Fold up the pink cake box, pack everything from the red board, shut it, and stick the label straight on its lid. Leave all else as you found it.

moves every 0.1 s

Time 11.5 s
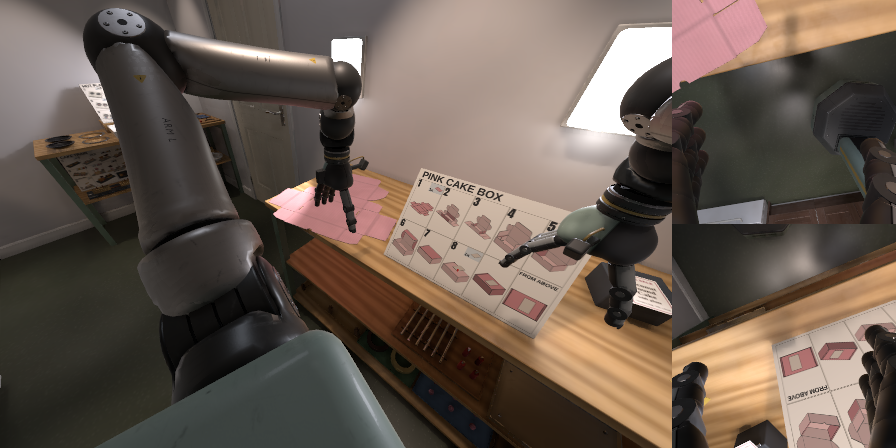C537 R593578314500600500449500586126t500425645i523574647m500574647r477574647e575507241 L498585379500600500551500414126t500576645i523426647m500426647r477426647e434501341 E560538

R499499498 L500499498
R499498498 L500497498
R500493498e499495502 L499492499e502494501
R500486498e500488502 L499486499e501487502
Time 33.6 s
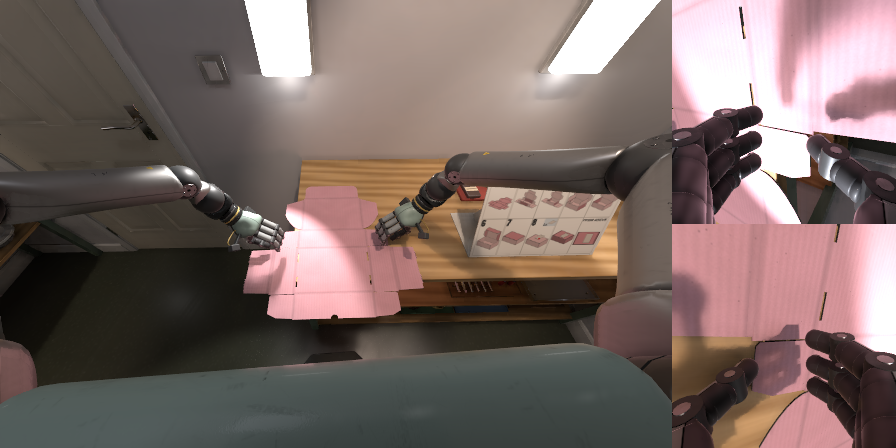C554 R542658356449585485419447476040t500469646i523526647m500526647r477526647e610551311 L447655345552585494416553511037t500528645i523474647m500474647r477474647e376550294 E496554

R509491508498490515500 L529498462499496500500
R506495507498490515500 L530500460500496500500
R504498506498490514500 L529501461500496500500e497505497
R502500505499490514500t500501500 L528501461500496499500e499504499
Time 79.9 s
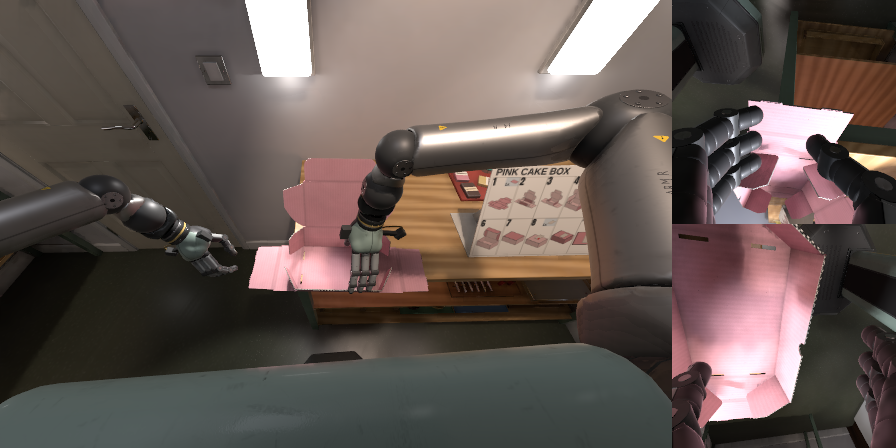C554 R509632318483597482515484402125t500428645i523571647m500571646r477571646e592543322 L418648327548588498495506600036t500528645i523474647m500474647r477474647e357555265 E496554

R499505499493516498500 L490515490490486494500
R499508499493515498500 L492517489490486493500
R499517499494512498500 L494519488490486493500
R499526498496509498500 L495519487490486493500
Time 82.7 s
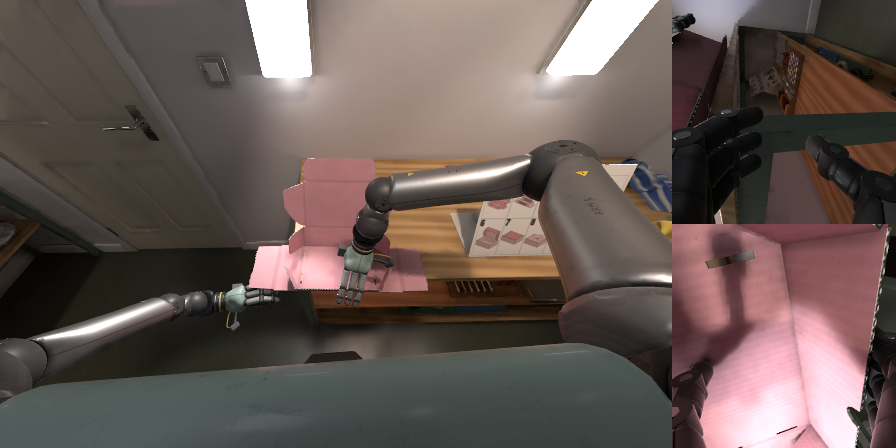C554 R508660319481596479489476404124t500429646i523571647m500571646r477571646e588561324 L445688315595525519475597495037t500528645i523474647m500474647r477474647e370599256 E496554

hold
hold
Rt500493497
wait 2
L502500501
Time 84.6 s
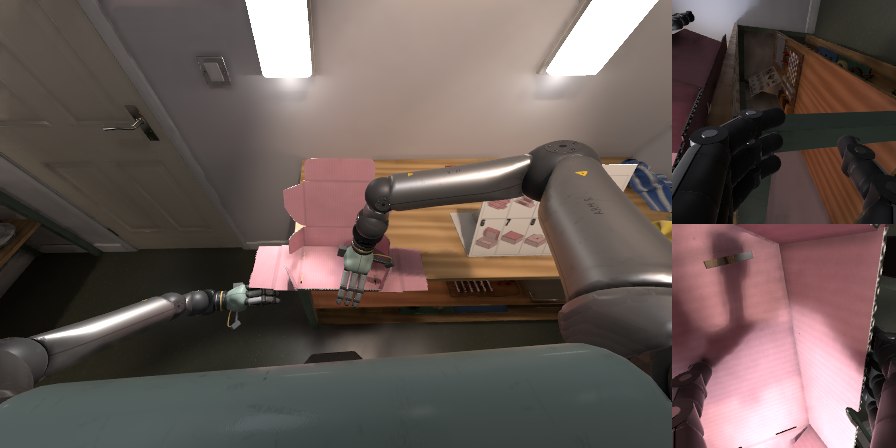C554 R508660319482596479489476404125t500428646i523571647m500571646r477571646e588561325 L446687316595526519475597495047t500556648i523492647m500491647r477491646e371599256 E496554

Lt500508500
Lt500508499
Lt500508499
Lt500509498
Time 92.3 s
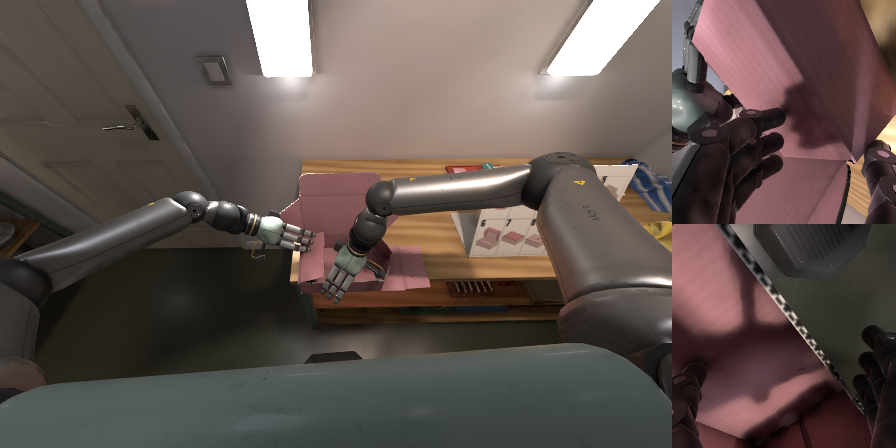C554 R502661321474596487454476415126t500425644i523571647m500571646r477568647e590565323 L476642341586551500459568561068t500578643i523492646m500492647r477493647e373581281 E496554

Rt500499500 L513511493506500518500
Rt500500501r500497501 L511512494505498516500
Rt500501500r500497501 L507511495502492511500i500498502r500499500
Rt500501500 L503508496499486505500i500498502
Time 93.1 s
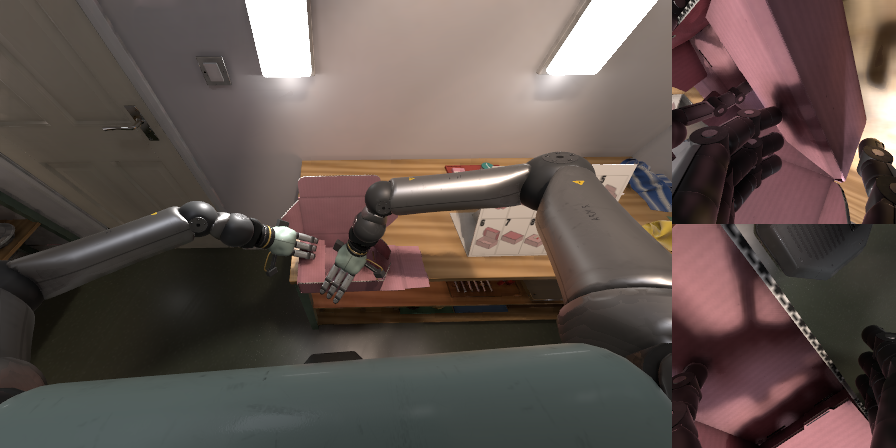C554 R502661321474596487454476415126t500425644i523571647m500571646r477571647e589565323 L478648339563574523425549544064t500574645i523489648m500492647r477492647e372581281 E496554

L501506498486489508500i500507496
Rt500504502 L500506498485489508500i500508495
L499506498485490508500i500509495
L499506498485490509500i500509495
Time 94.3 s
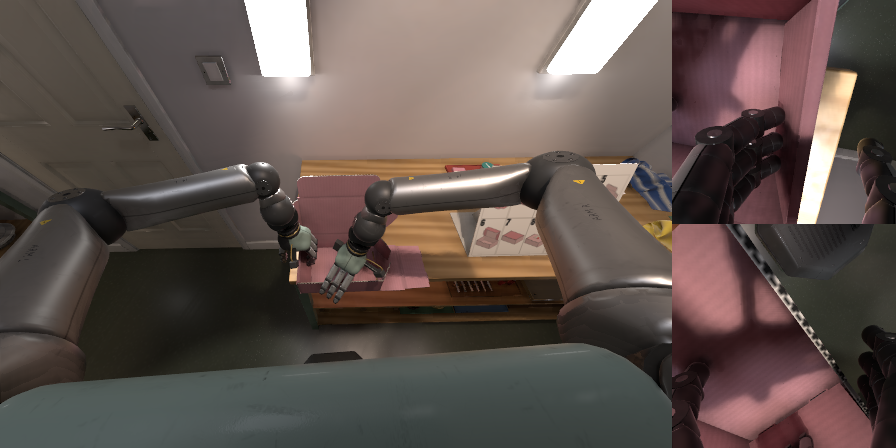C554 R501660321474596487454476414126t500427645i523571647m500571646r477572646e588565323 L473656336515599501401515495064t500573645i523491649m500492647r477491647e396571308 E496554

Rt500505502 Li500496498
Rt500506502r500494502 Li500498498m500501499r500502499
Rr500494502 L499500500i500501498m500502499r500503498
Lt500499500i500503499m500501499r500502498
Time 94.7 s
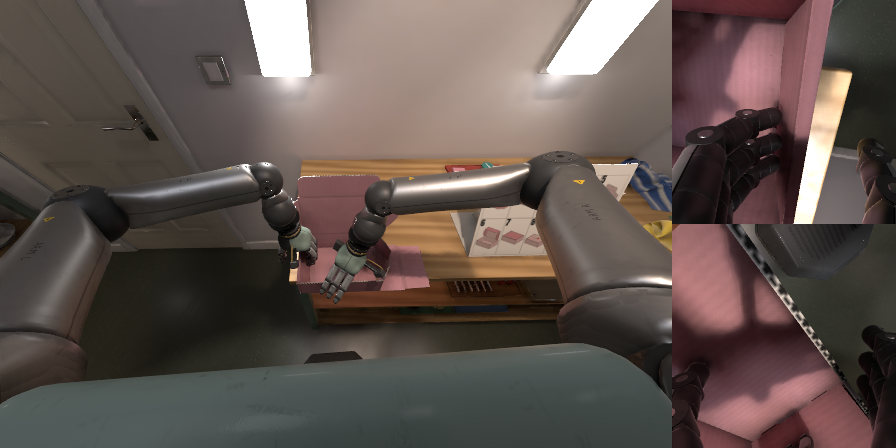C554 R501660321474596487454476414126t500427645i523571647m500571646r477571646e588565323 L473656336514599501401514495065t500573645i523490646m500491646r477491647e397571309 E496554

Lt500491501i500515493m500501500r500500499
Lt500474505i500517491m500500501
Rt500507502r500493502 Lt500464505i500503499m500503499r500502500
Lt500464503i500512493m500514493r500515493
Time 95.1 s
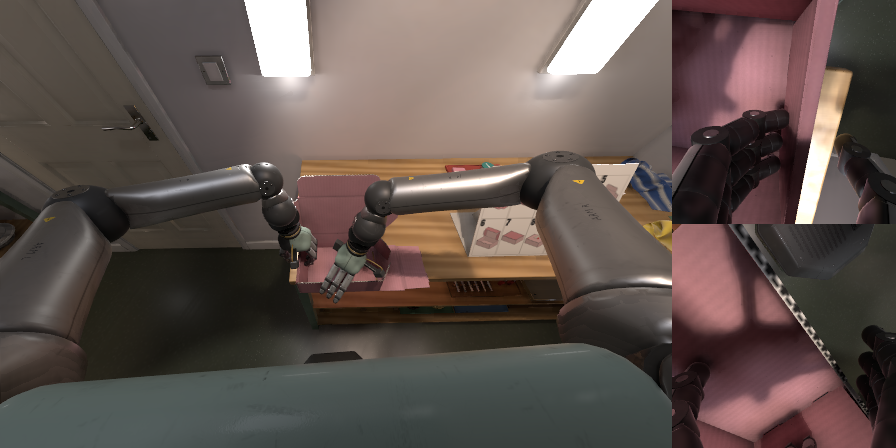C554 R501660321474596488454477414126t500427645i523571647m500571646r477571646e588565323 L473657336514599501401514495038t500548650i523495644m500492646r477492646e397571309 E496554

Lt500464498i500516490m500517491r500517491
Rt500507503r500494503 Lt500467495i500516491m500517491r500517491
Lt500476495i500512493m500516490r500516490
Lt500473490m500515489r500515489
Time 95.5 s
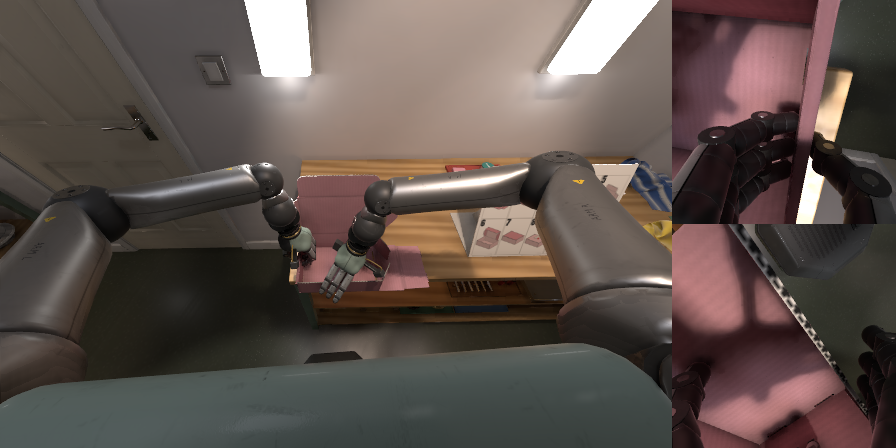C554 R501660321474596488454476414126t500427645i523571647m500571646r477572647e588565323 L473657336514599500401514495005t500526649i523503640m500503641r477503641e397571309 E496554

Lt500467487
hold
Rr500492502 Lt500467486
Rt500507502
Lt500486496i500500501m500506497r500506497
L498498500501500496500t500473489i500495504m500496503r500495503e490497495
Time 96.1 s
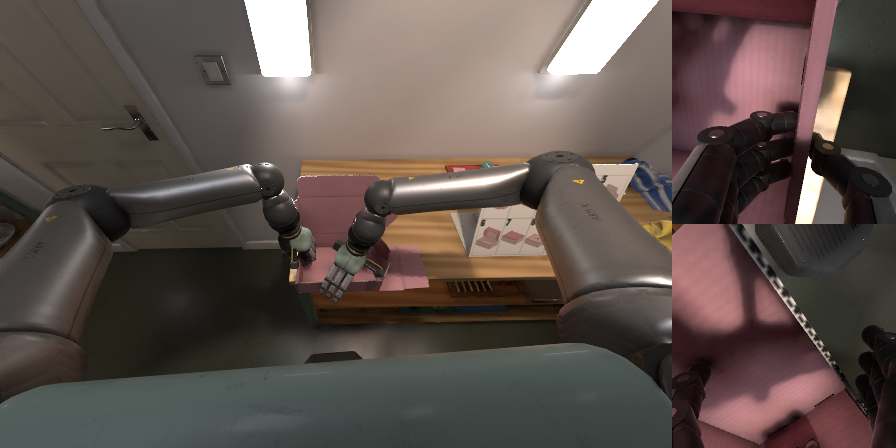C554 R501660321474596488454476414126t500427645i523571647m500571646r477570647e588565323 L473657336513599500401513495005t500525649i523502640m500502641r477502641e398571309 E496554

L496499501501500491500t500462481i500501501m500502500r500502501e481498489
L495500502501501488500t500456475i500508496m500509496r500508497
L497500502501501488500t500461478i500513493m500514493r500514493
L497500502500501489500t500464479
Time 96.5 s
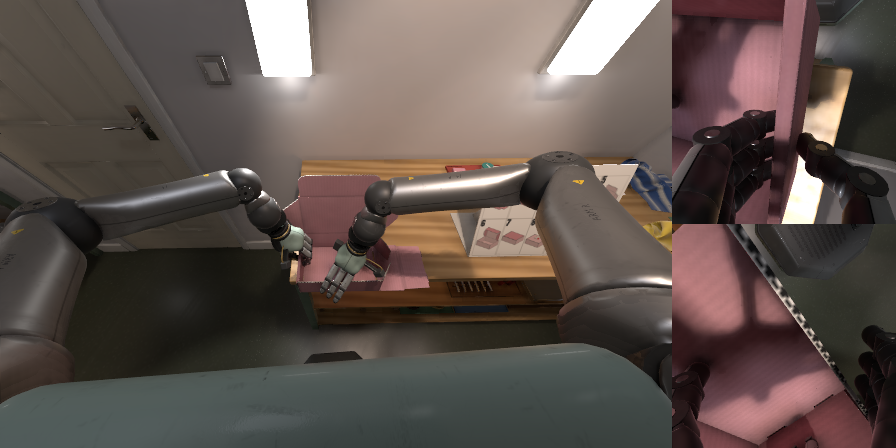C554 R501661321474596488454476415126t500427645i523571647m500571646r477570647e589565323 L471657336528596501404528496004t500518647i523496644m500496645r477495645e389572303 E496554

Rt500508503 L496500503500501489500m500516492
Rr500495502 L496501503501500492500t500465480
L497501502501500496500
Rr500496502 Lt500466482i500517491m500518491r500518491
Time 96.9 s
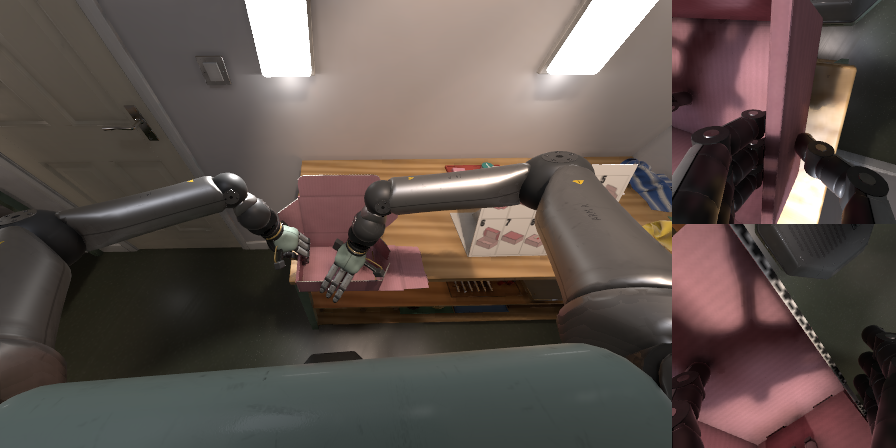C554 R501660322474596488454476414126t500427645i523571647m500571646r477569647e588565323 L470657337537593501407537498005t500517646i523494645m500494645r477494645e383573298 E496554

Rt500508503r500497502 L499500502
Rr500497501
Rt500509502 Lt500467483i500518490m500519490r500518490
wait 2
L500503501500499505500
L501505501500499511500
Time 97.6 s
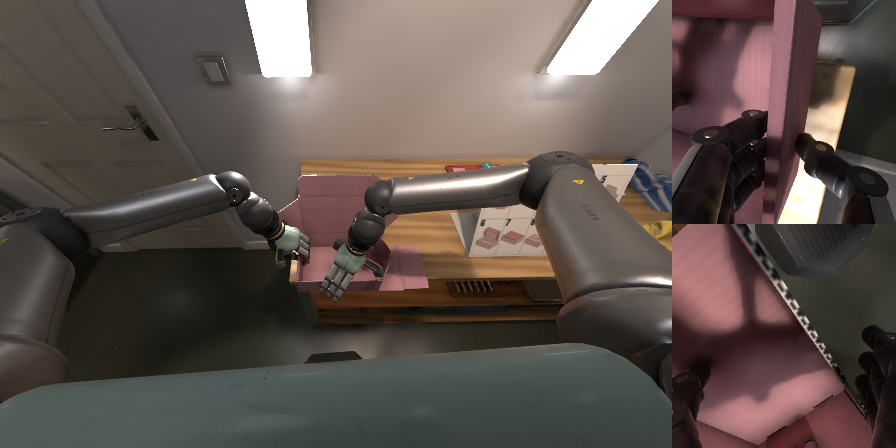C554 R501661322474596488454476415126t500427644i523571647m500571646r477570647e588565323 L470657337532595501405533497004t500517646i523495645m500495645r477494645e384573299 E496554

L502508501499500514500t500468484i500519489m500519489r500519489
Rt500509503r500497501 L501510501499500515500
L501512501499500515500t500464479i500512495m500514494r500513495e532491523
L500513501500500514500e531488521
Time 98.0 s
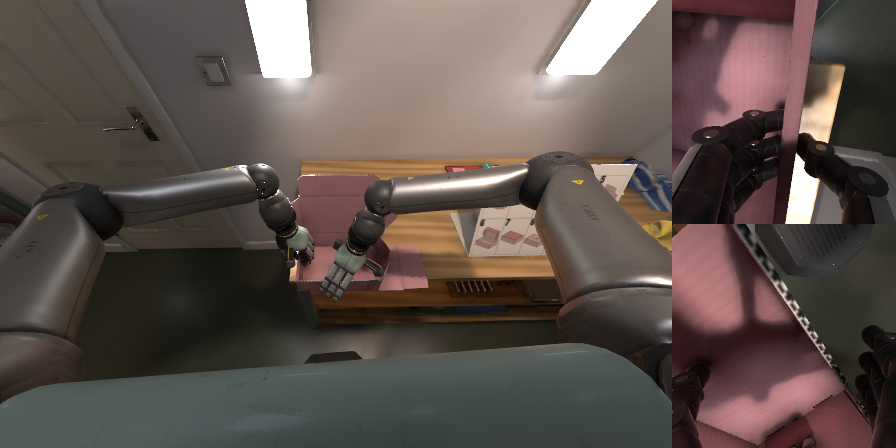C554 R501661322474596488454476414126t500427644i523571647m500571646r477570647e588565324 L471658337512599500401512497003t500516646i523496644m500495644r477495644e396569309 E496554

L499513501e520494512
Rt500509504 L499511501500500503500
Rr500498501 L499511501
hold
R501503497t500507502i500499500m500498500r500499500
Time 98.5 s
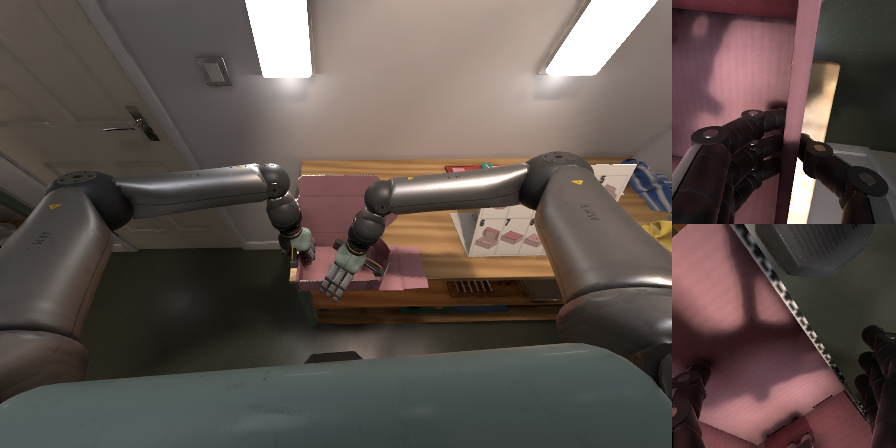C554 R501661322474596488454477414126t500427645i523571647m500571646r477570647e588566324 L471659338507600501400507497003t500515645i523495644m500495645r477494645e401567313 E496554

R501488498t500507500i500495500m500494500r500501500
R501470498t500509500i500492500m500491500
R499454501t500509499i500490500m500490500e507474501
R500450500498500501500t500508499i500490500m500490500e506470501
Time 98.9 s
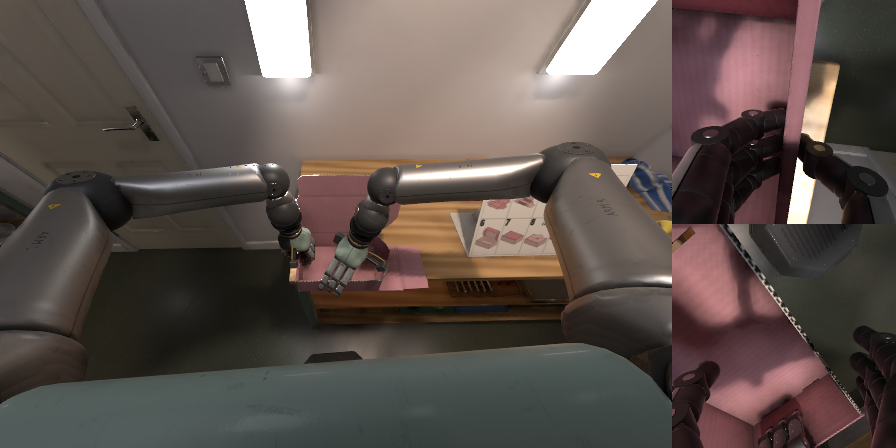C554 R501649321473595485454474415107t500436646i523563647m500561647r477571647e590559323 L470659337507600500400507497003t500515645i523495644m500494645r477494645e401566312 E496554

R506460499496501502500t500506499i500489500m500489500
R515473497493503504500t500505500i500489500m500489500
R525486494491505506500t500505500i500489500m500489500
R533493491489507508500t500506500i500489500m500489500
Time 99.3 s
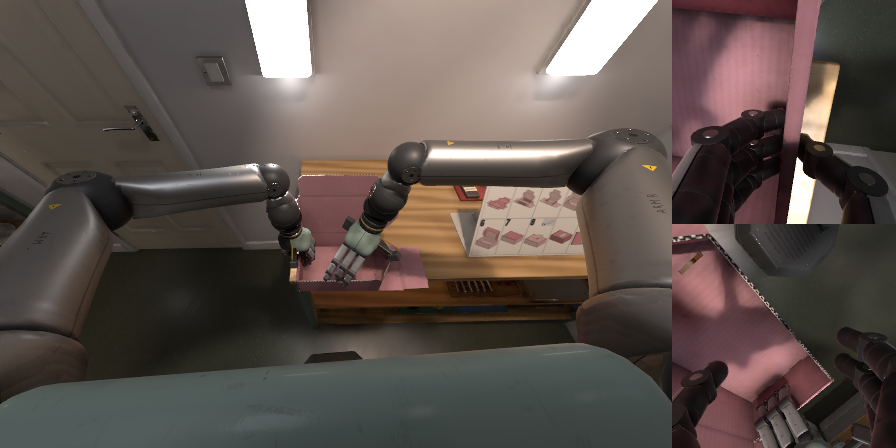C554 R507636320467592479452464420088t500443645i523550647m500548646r477571647e601554319 L471659337507600501400507497003t500515645i523495644m500494645r477494645e401566312 E496554

R538497488488508510500t500506500i500489500m500488500
R541500487489508510500t500506500i500489500m500489500
R541502486490508510500t500507500i500495500m500495500
R539504486489509511500t500507500i500495500m500496500
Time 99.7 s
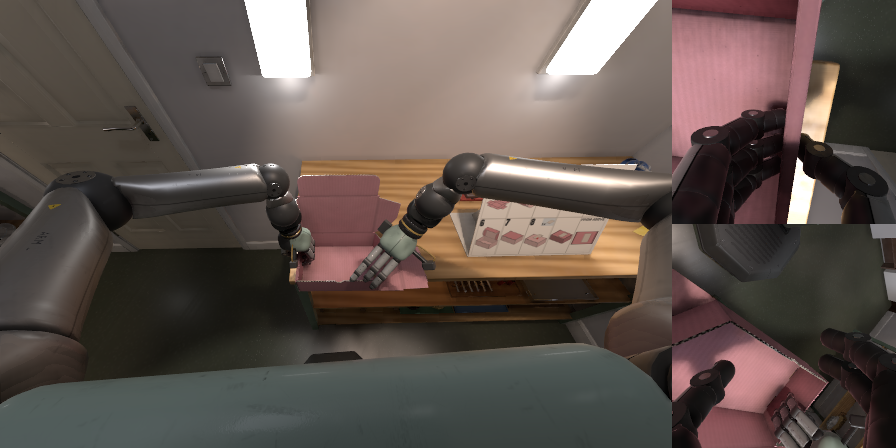C554 R524636314451582470450445434069t500449645i523538647m500536647r477571647e622557300 L470659337507600501400507497003t500515645i523495644m500494645r477494645e400566312 E496554

R534507485490509511500t500507500
R530511486490509511500t500507500i500497500 L500510500
R525516486491509512500t500507500 L501506499
R521520487492510512500t500507500 L502503498e503498502
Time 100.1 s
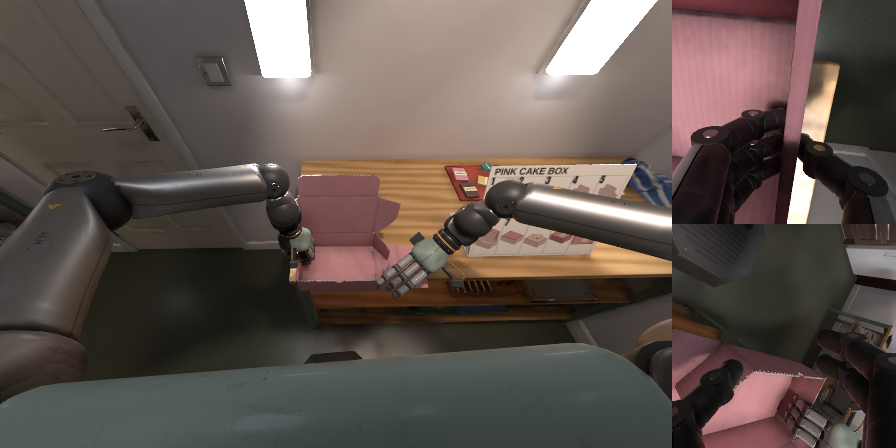C554 R536639309436569466452429448061t500456645i523535647m500535647r477571647e633560282 L470659337507600501400507497003t500515645i523495644m500494645r477494645e400566312 E496554

R518525487492510512500t500503500 L502502498e502496502
R517529486493510512500t500504500
R517534484494511512500t500505499i500497499m500497500r500498501
R518538483495512511500t500519496i500490498m500490499r500490503
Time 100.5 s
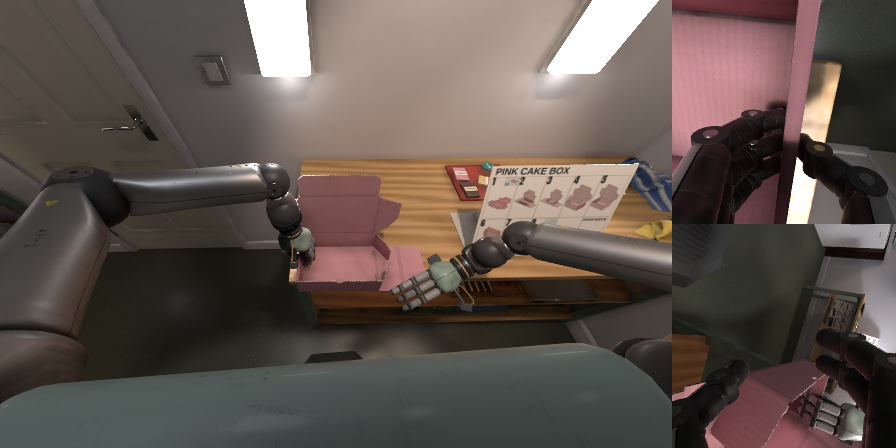C554 R545652301418549472461415466055t500462645i523534647m500534647r477571647e637563272 L471658336507600501400507497003t500515645i523494645m500494645r477494645e401565312 E496554

R520541484496513509500t500501500i500500499m500501500r500498500
R520541487496514508500t500498500i500503500m500503500r500497498e498515496
R518539492496515506500i500505501r500496498
R514535498496515505500r500492499
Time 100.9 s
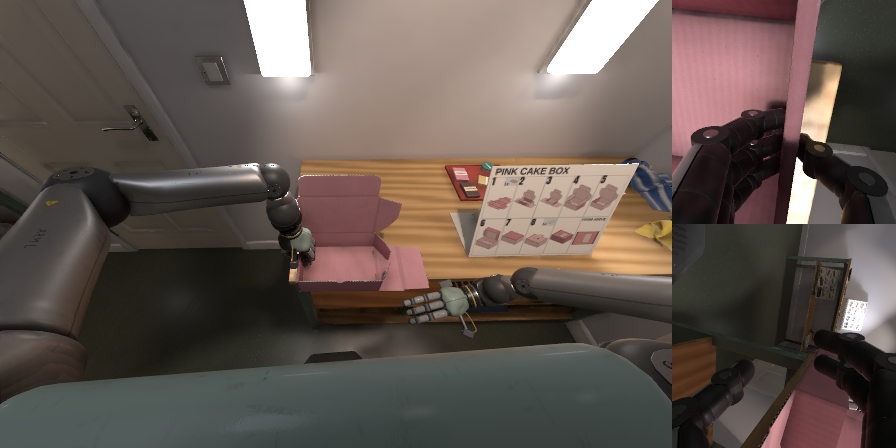C554 R553669297408537487466408479050t500465645i523533646m500533646r477564647e636570269 L470658336507600501400507497003t500515645i523494645m500494645r477494646e400565312 E496554

R509532503495515505500r500491499
R504528509495515505500r500490500
R501525512494515504500r500489500
R500523512494515504500r500489500
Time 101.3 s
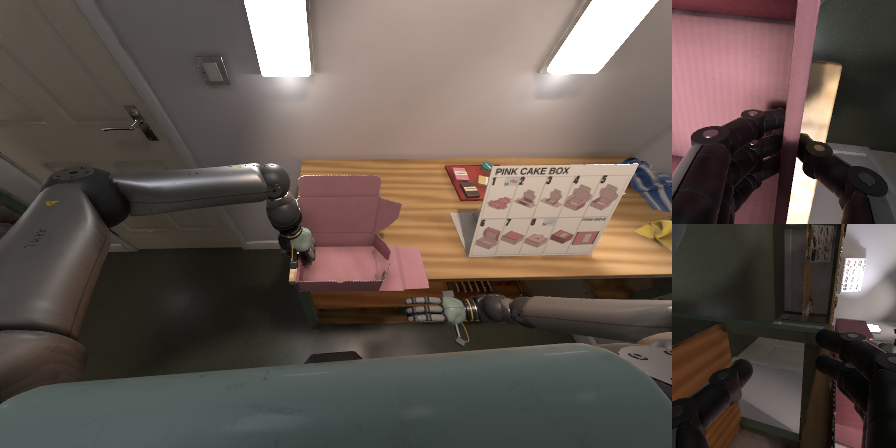C554 R556682300405530504470405494052t500464645i523534647m500534646r477552647e633582267 L471658337507600501400507497003t500515645i523494645m500494645r477493646e400565312 E496554

R497517514495513504500r500488500
R493513516495510503500r500489500
R488504520497506502500t500501500i500499500m500499500r500494500
R484497522t500513498i500493499m500493499r500496500
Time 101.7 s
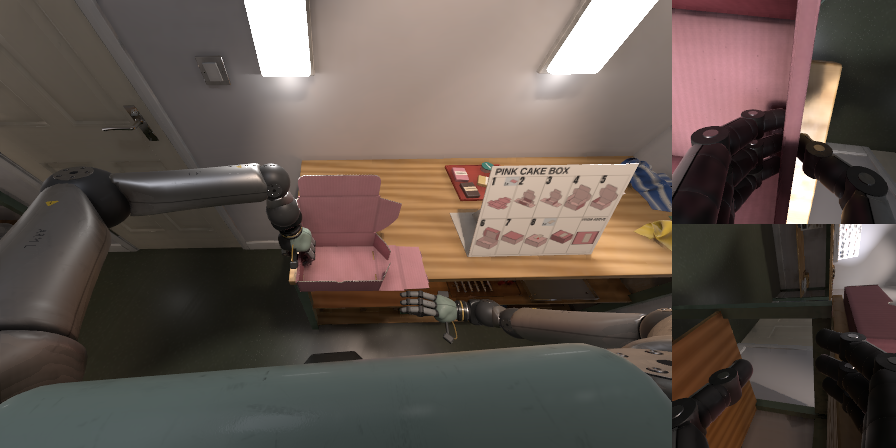C554 R555688306405526515475403504052t500464645i523534647m500534646r477540647e629591266 L470658337507600501400507497003t500515645i523494645m500494645r477493646e400565312 E496554

R488496515t500500501i500501500m500501500r500499500 Li500514493r500515492
Ri500502500m500502500r500496500
Rt500495501i500502501m500503501r500495500
Rt500497500i500501500
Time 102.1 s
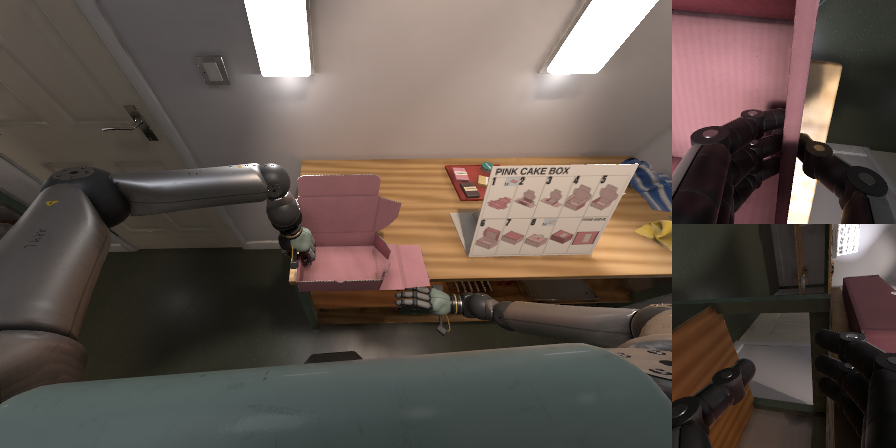C554 R551687311405525516475403505049t500466645i523534646m500533646r477537647e628592267 L471658336507600501400507497003t500515645i523494645m500494645r477494645e401565312 E496554

Rt500498500m500501500r500497500 Lt500474486i500511495m500512494r500511495
Lt500491497i500504499m500504499r500504499
Lt500501500i500499500m500499500r500499500
hold
Li500499500m500499500r500499500
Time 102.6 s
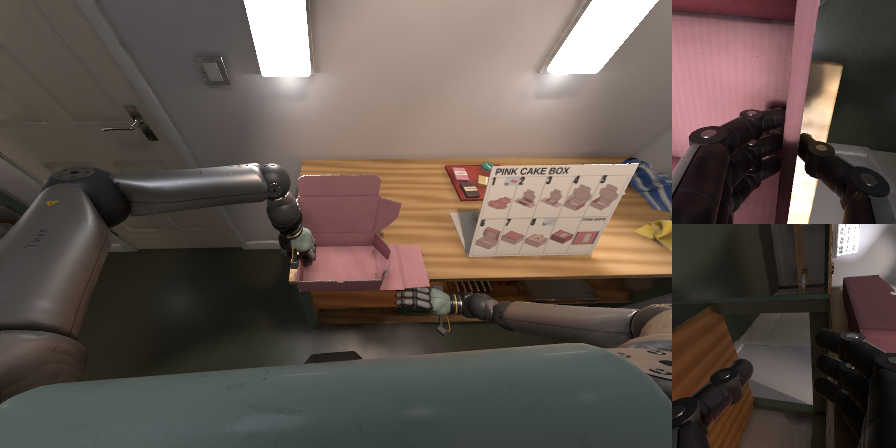C554 R551687311405525516475403505052t500464645i523534646m500535646r477533647e628592267 L471658336507600501400507497007t500517645i523493645m500492646r477492646e401565312 E496554

Rr500501500 Lt500500499i500499500m500499500r500499500
Lt500502500i500497500m500497500r500497500
Lt500506499i500491500m500490500r500490500
Rr500501500 Lt500511499i500485500m500484500r500485500
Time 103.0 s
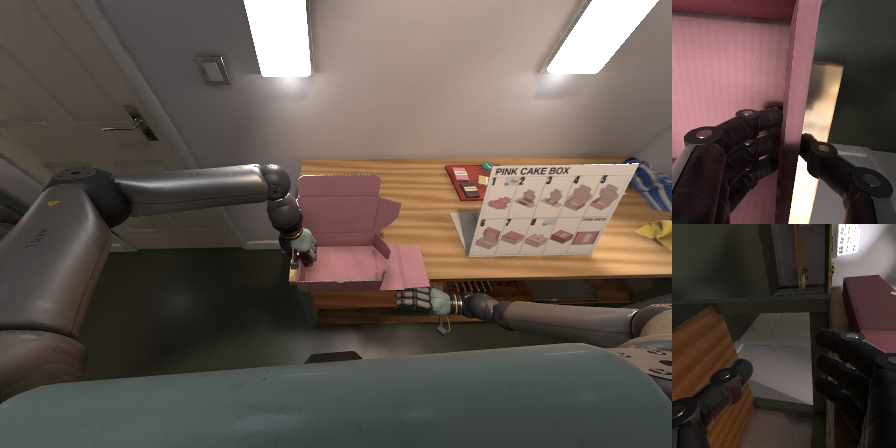C554 R551687311405525516475403505052t500464645i523534646m500535646r477533647e628591267 L471659336507600500400507497013t500519645i523489645m500488646r477488646e401565312 E496554

Lt500515499i500480501m500480500r500481500
Li500482500m500487500
Lt500504500i500486500m500496500
Lt500498501i500499501r500496501
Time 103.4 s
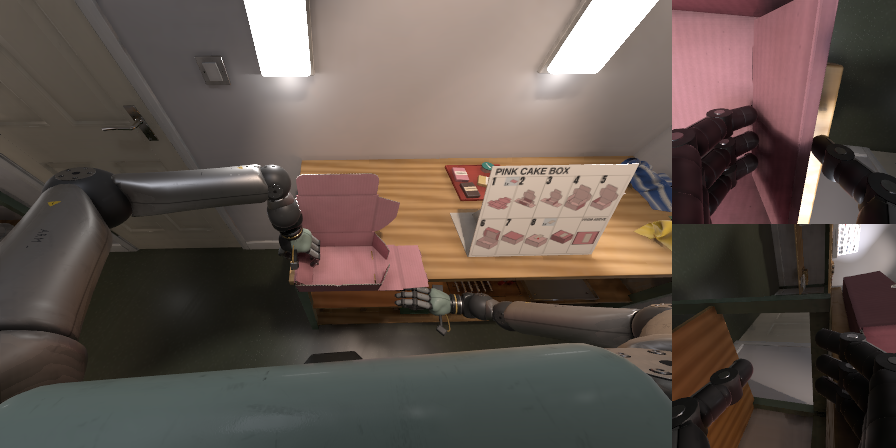C554 R551687311405525516475403505052t500464645i523534646m500535646r477534647e628591267 L471659336507600500400507497043t500532644i523468646m500471646r477470646e401565312 E496554

Rr500501500 Li500505501m500503501r500501501
Li500507501r500504501
hold
Lt500499500i500502500m500502500r500503500
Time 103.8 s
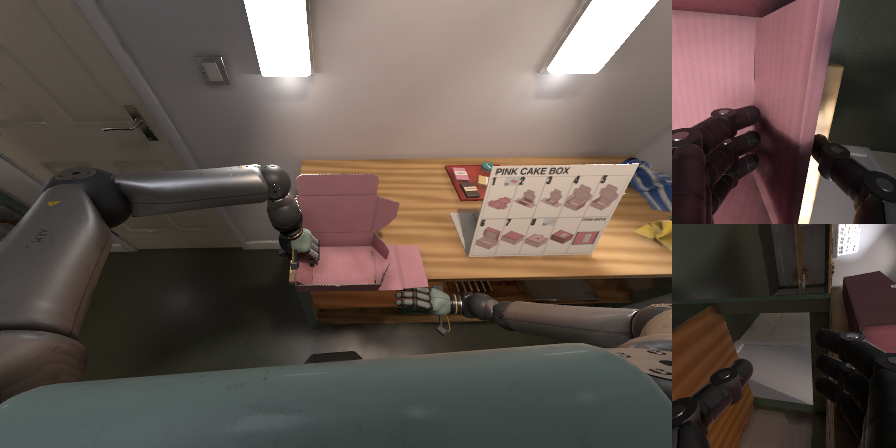C554 R551687311405525516475403505052t500464645i523534646m500535646r477534647e628592267 L471659336507600500400507497038t500529645i523472647m500473647r477472647e401565312 E496554

Lm500502500
hold
L498500499
L497499499
hold
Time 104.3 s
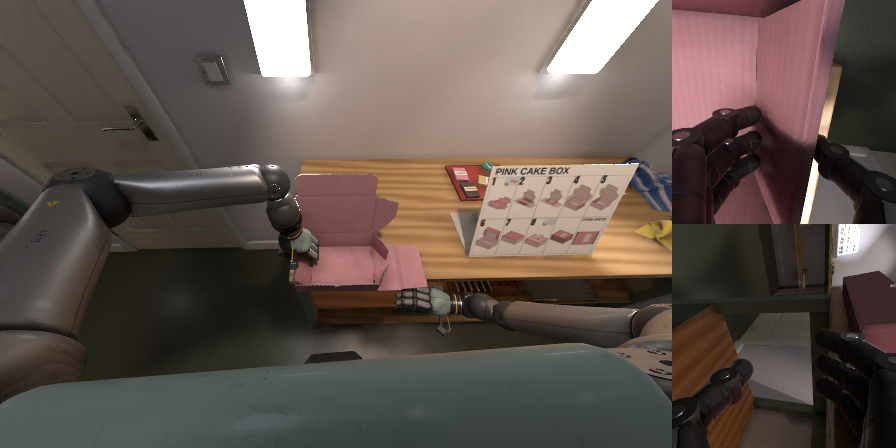C554 R551687311405525516475403505052t500464645i523534646m500535646r477534647e628591267 L470659336507600500400507497037t500529645i523473647m500474647r477473647e400565312 E496554

hold
Lm500501499
hold
R501499492t500497500i500503500m500503500r500503500 L498500499t500496500i500504500r500504500
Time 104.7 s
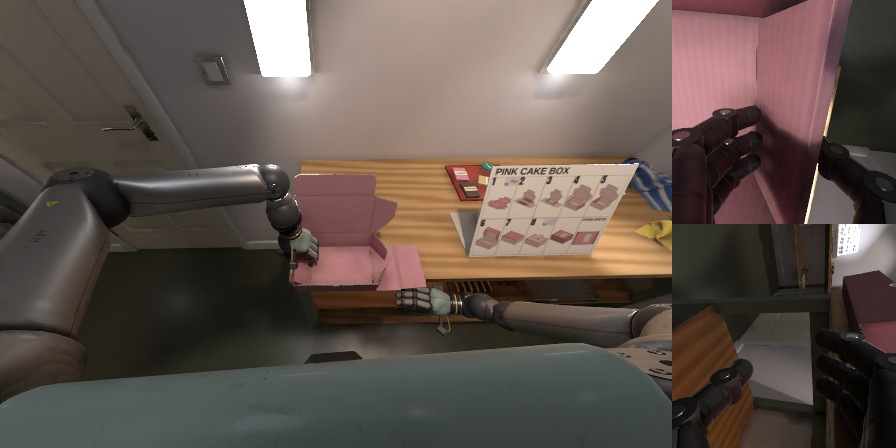C554 R551687311405525516475403505052t500464645i523534646m500535646r477534647e628592267 L470659336507600500400507497037t500529645i523473647m500474646r477473647e400565312 E496554

R504500478t500493500i500507500m500506500r500506500 L496500499t500494500i500506500r500505500e500495501
R507497467499501500500t500490500i500510500m500509500r500510500 L494500498t500499500m500500501r500501500e499492501
R509490462495502500500t500488500i500511500m500511500r500511500 L494499498t500496499i500503499m500501500r500503499e497492500
R508480469490503500500t500488500i500511500m500512500r500512500 L495499499t500484494i500508497m500508498r500509497e498494500
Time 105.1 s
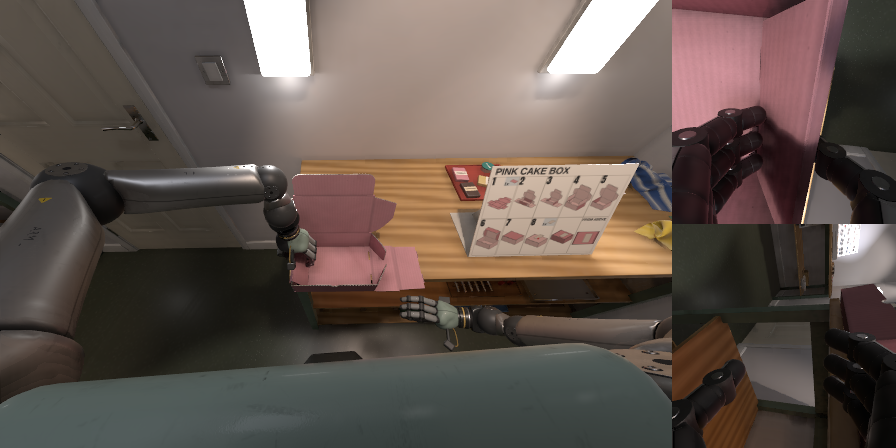C554 R553686301405526517475403506066t500458645i523541647m500541647r477541647e632587262 L469659336507600500400507497034t500526645i523476647m500474647r477475647e399562311 E496554

R504472482485505500500t500488500i500512500m500512500r500512500 Lt500472487i500514495m500515495r500515495
R500468496482505501500t500488500i500512500m500512500r500512500 Lt500469485i500516494m500516495r500517494
R498466503482505501500t500487500i500512500m500511500r500511500 L499500499t500479489i500513495
R497468508482505501500t500486500i500511500m500511500r500511500 Lt500484494i500514496m500512497r500515496
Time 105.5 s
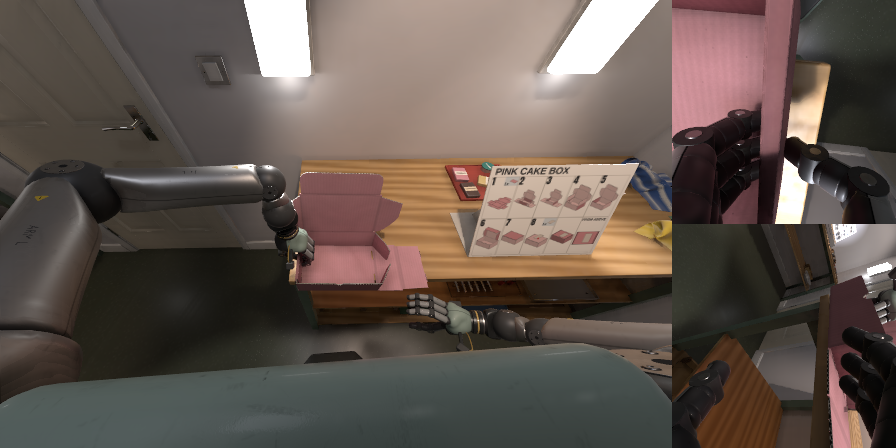C554 R555674296406529517476408530094t500444645i523556647m500556647r477556647e638574258 L468659336507600500400507497004t500507638i523486644m500485643r477485644e399561312 E496554

R497471511482505501500t500488500i500511500m500511500r500511500 Lt500490497i500512497m500510498r500512497
R498476514483505500500t500490500i500511500m500511500r500511500 Lt500492498i500510498m500508498r500510498
R499479519483505500500t500493501i500509500m500509500r500509500 Lt500494499i500506499m500505499r500506499
R499481522482504500500t500493500 L499499499t500499500i500503499m500502499r500503499
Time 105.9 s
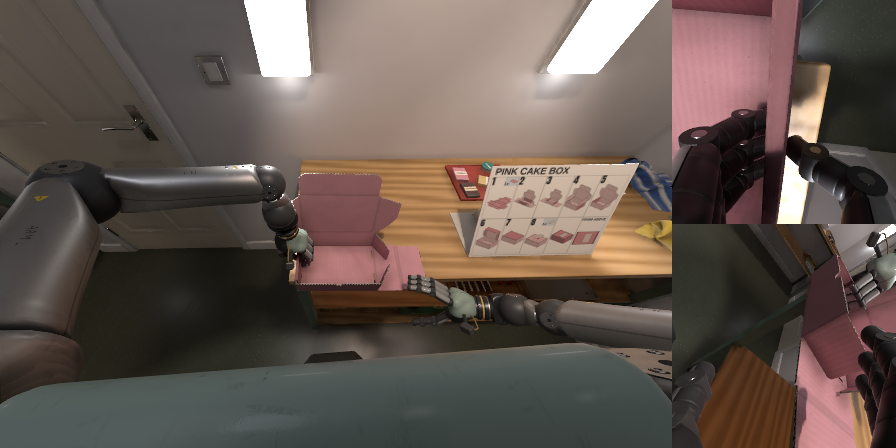C554 R554661303407534516481421558125t500429646i523572647m500572647r477572647e640565257 L468659336507600500400507497004t500509641i523487645m500487644r477487645e399562312 E496554

R500484523482504500500t500495499i500502500m500502500r500502500 Lt500502502i500501500m500499500r500501500
R500486521482504501500 Lt500505502i500499500r500499500
R499489520482504501500 Lt500503502i500501500m500501500r500501500
R498492520482504502500 Lt500502501i500501500m500499501
